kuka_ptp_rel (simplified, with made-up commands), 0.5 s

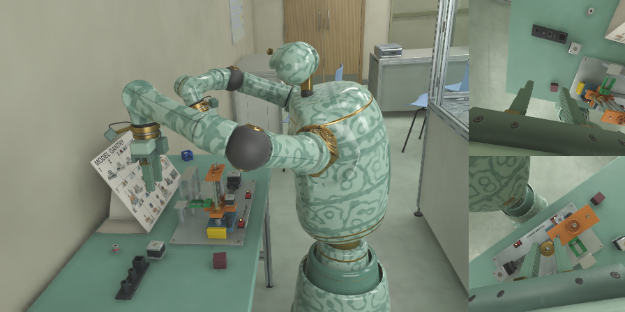R joints 125 7 -92 83 -80 108 -116, 414 58 260, -38 16 -91, 38 93 1, 24. L joints 147 59 -114 90 -117 131 -18, 503 385 297, 1 0 -100, 0 -100 0, 46. Torso joints 216. Base. Camera 142 1220 704, 17 -91 -37, -99 -15 -8

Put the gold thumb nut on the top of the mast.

R: PTP_REL {A1 -1.44, A2 -3.88, A3 0.10, A4 -2.22, A5 -0.20, A6 -1.80, A7 1.97}
R: GRIP(14.7)
L: PTP_REL {A1 0.00, A2 -0.06, A3 0.02, A4 0.02, A5 0.01, A6 0.01, A7 0.07}
